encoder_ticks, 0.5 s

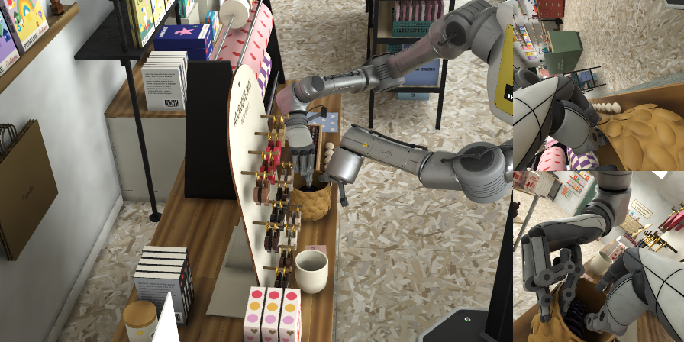R joints -9 49 13 114 95 -68 -51, 469 -418 117, 18 27 -95, 53 79 32, 24, tips 14 22 135, 16 78 136, 7 47 79, -11 44 71. L joints 70 -13 -77 61 112 -47 -139, 406 -418 93, 11 -81 -58, 98 2 17, 0, tips 17 -39 134, 18 -55 135, 7 -49 68, -12 -47 60. Torso joints 905. Camera 1416 676 1140, -48 -67 -56, -79 61 -6
1940,2610,2194,3343,3126,1275,1465,24,14,22,135,16,78,136,7,47,79,-11,44,71,2844,1904,1170,2741,3324,1514,471,0,17,-39,134,18,-55,135,7,-49,68,-12,-47,60,905

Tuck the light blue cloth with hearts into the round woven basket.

1862,2674,2272,3451,3065,1284,1628,22,15,24,134,16,77,136,7,47,79,-11,44,71,2844,1905,1168,2744,3322,1517,474,1,17,-52,130,19,-46,132,7,-49,67,-12,-47,60,905
